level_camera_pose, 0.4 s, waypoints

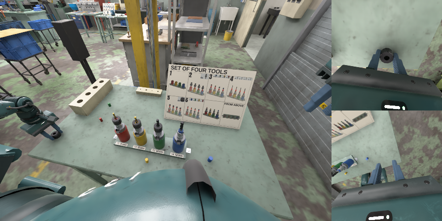R 391 207 209, 0 100 0, 95 -1 -32, 31. L -566 514 328, 0 100 0, -36 0 -93, 34. Base. Head 12 46. Camera 1311, 0 72 70, 100 0 0
R598552302500600500595499468031 L359629332500600500464500407034 B500500500 E500500

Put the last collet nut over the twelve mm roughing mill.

L359625332500600500462500407024
